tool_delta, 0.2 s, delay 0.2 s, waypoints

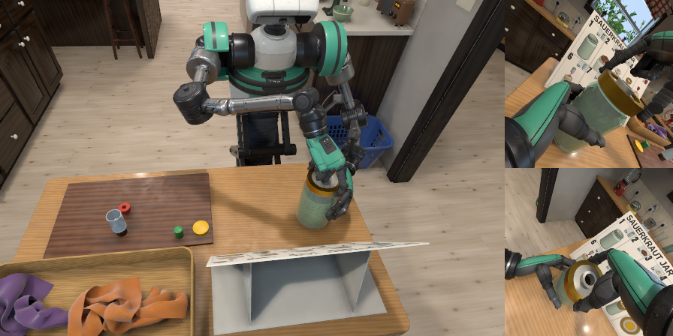R 221 585 523, 1 100 1, 60 0 -80, 87, tips 15 -5 125, 24 99 126, 7 96 126, -10 43 56, -22 42 51. L 225 671 524, -88 20 -42, -43 1 90, 95, tips 15 9 124, 20 -102 125, 4 -99 125, -13 -98 122, -28 -94 107. Base. Camera 760, 4 73 69, 100 -5 0

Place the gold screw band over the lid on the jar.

R500501502500500599484t501530501i499489502m500485499r501499500l501499500 L501500500500500500485t500470504i500512503m500514500r501504501l500500500 B500500500
